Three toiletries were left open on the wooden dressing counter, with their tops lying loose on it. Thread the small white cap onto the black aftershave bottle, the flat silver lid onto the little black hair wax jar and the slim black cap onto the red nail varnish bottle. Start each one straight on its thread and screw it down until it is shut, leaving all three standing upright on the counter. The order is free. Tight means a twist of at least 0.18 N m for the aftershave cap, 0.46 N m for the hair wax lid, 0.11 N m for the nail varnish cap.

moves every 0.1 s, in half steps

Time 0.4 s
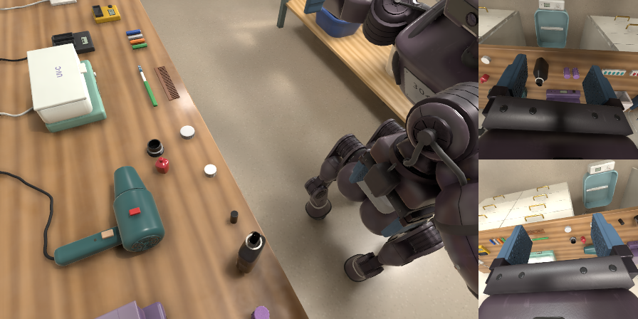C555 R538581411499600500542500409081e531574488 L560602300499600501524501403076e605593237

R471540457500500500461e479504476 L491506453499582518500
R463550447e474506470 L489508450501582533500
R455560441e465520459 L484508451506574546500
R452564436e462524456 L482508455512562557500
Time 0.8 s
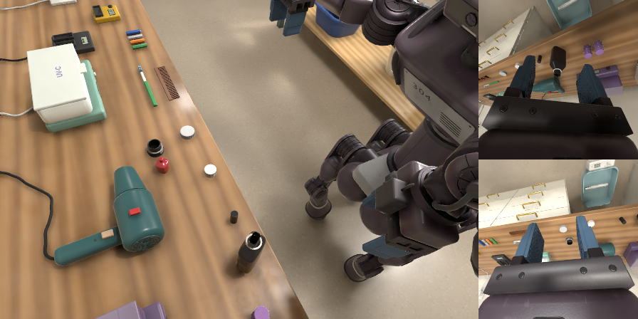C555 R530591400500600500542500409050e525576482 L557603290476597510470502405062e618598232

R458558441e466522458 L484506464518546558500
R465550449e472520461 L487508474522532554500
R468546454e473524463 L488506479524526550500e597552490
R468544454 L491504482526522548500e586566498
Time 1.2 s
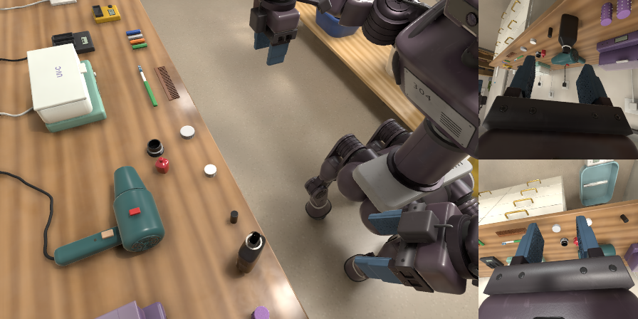C555 R523601390500600500542500409050e519581473 L554604285448579532448501415062e640606227

R467544452 L492504483529516549500e576582509
R464544452 L490502485530512548500e561598518
R464544452 L493502485533512548500
R458554444 L491502482539512556500
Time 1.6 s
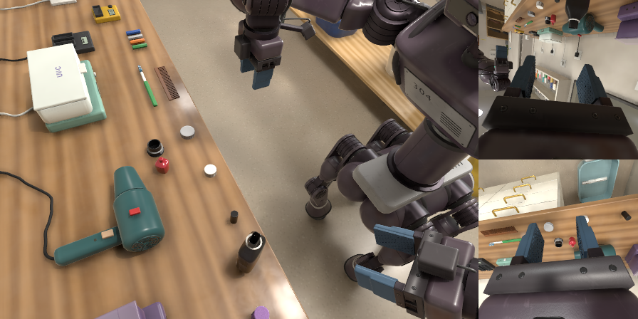C555 R515610380500600500542500409050e514587465 L553605282430548553440500420062e653625230

R451566432 L490504477548512564500e536654568
R447576424 L493502478547508559500e524636573
R442578421 L493500482537506547500e505610570
R441578419 L497500492524504530500
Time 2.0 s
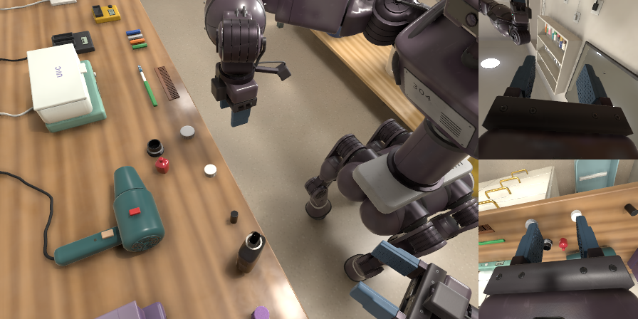C555 R504626365500600500542500409050e509597451 L551605278423503564436499423062e658652244

R440576418
R447574427 L498502501
R457570442 L498500501
R473562466
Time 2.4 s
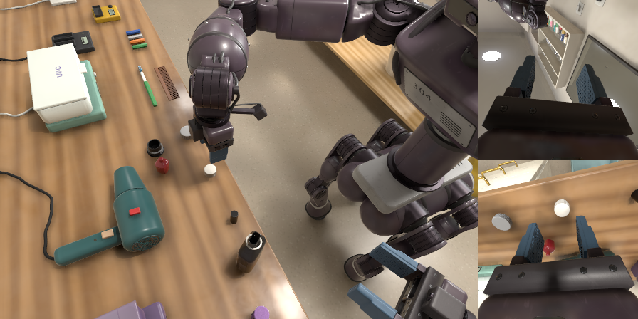C555 R494640352500600500542500409050e507605437 L551605278424500565435499424062e657656247

R488552482
R496532495
R500514500
hold
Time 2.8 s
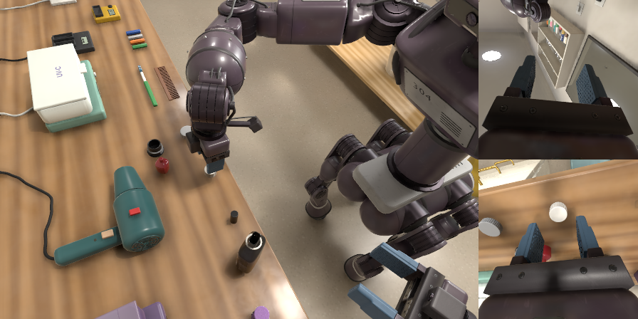C555 R493646350499600500542500409050e507608435 L551605277424500565435499424062e657656247

R500500500
hold
R500506500
R500520500
R500536500
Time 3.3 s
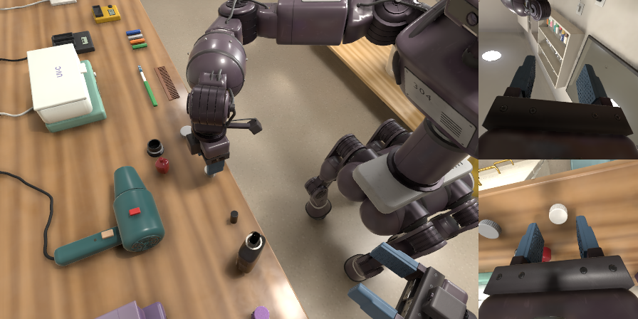C555 R493648350499600500542500409050e507609436 L551605278424500565435499424062e657656247

R499546498
R499544498
R499538498
R500528500
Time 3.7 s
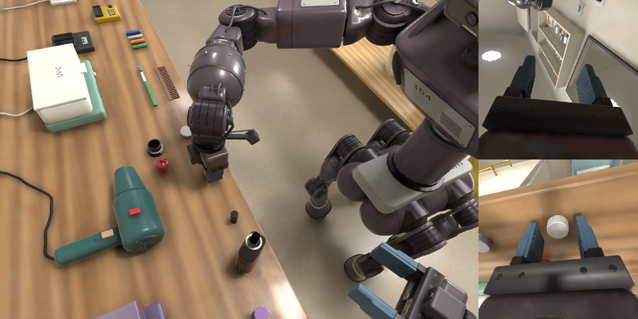C555 R493657350500600500542500409050e508613435 L551605278424500565435499424062e657656247

R500516500
hold
hold
R500500500500500500460
R500500500500500500460
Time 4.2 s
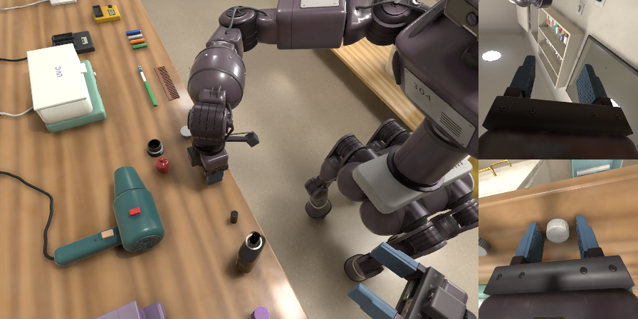C555 R493658350499600500542500409050e508614435 L551605278424500565435499424062e657656247

R500500500500500500460
hold
R500500500500500500465
hold
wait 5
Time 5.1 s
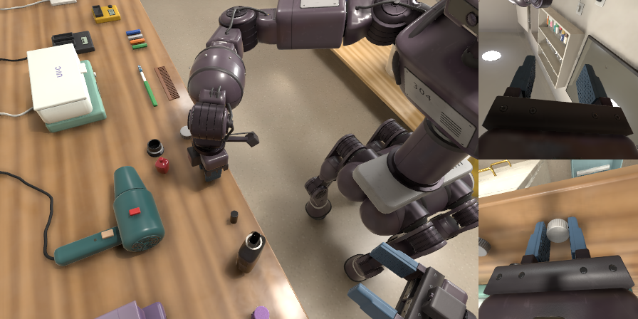C555 R493658350499600500542500409029e508614435 L551605278424500565435499424062e657656247

R500476497
R504452489
R517434461
R532438431
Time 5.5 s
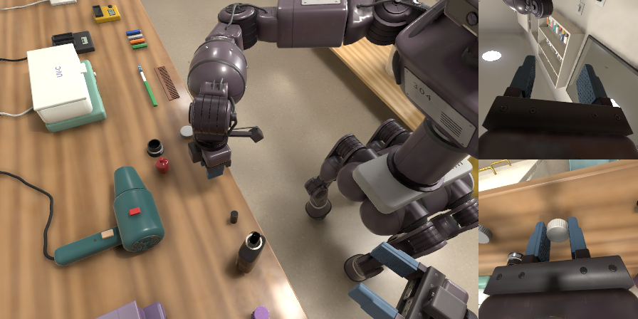C555 R495649345499600499542500409029e507611433 L551605278424500565435499424062e657656247

R542438405
R546438394
R551436388
R553438386
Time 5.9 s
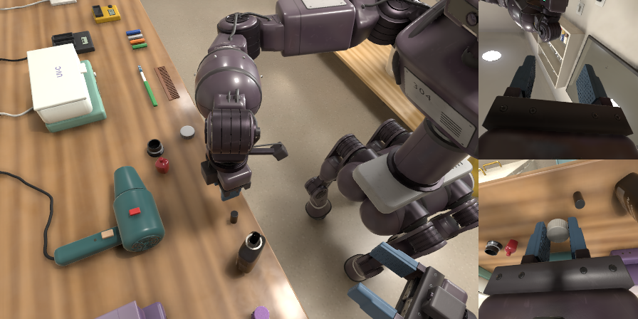C555 R504636324500600500542500409029e508606412 L551605278424500565435499424062e657656247

R552440389e521454389
R549442395e527438396
R542444402e532442405
R535454416
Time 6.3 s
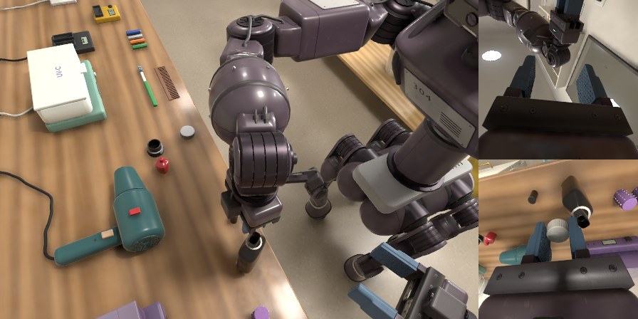C555 R514624303500600500542500409029e513595390 L551605278424500565435499424062e657656247

R524484443
R512508467
R504512489
hold
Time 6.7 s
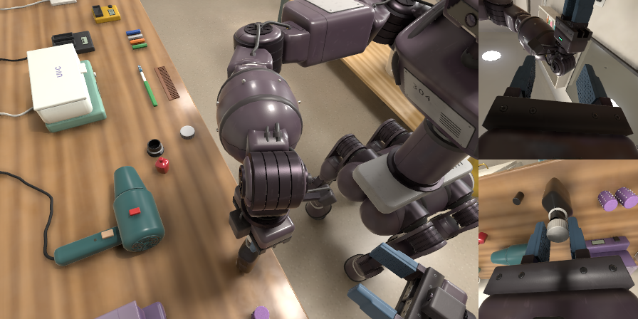C555 R516625297499600500542500409029e517594382 L551605277424500565435500424062e657657247

R500500500
R500500500
hold
R500504500
R498508501
R498512501
